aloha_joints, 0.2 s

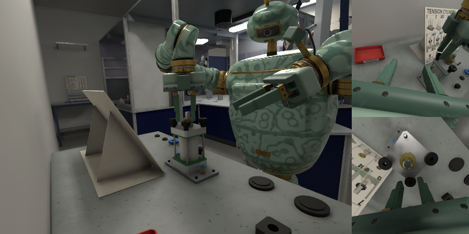R joints 123 17 -96 83 -108 112 164, 535 -55 1030, 1 1 -100, -70 71 0, 31. L joints 88 60 -64 128 82 -52 -139, 537 118 1070, 61 -66 -43, -74 -68 0, 56. Torso joints 236. Base. Camera 893 317 1125, -64 -74 -18, -75 66 -5
[1.543, 1.052, -1.116, 2.238, 1.423, -0.908, -2.428, 0.51, 2.141, 0.299, -1.677, 1.443, -1.879, 1.955, 2.858, 0.28, 0.236, 0.000, 0.000, 0.000]

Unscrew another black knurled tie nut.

[1.543, 1.052, -1.116, 2.238, 1.422, -0.908, -2.427, 0.51, 2.111, 0.307, -1.678, 1.467, -1.892, 1.927, 2.886, 0.28, 0.236, 0.000, 0.000, 0.000]
